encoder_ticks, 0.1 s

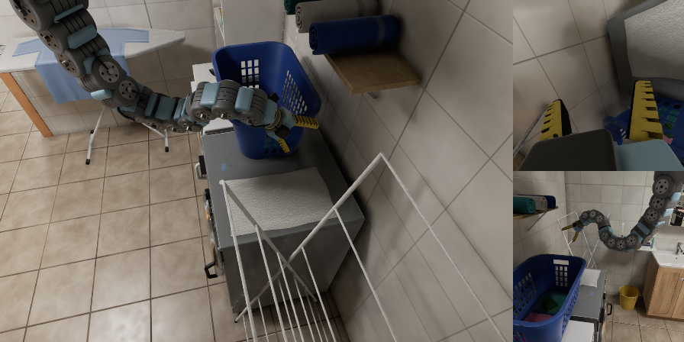R joints -8 9 -14 29 2 -35 56, 706 293 355, 48 55 -69, -47 -50 -73, 91. Torso joints 569. Base. Camera 994 -366 1041, -37 52 -77, 81 58 1
1953,2151,1894,2376,2068,1649,2688,91,569,0,0,2048

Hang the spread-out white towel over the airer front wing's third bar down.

1951,2150,1894,2376,2067,1650,2689,91,569,2,2,2024
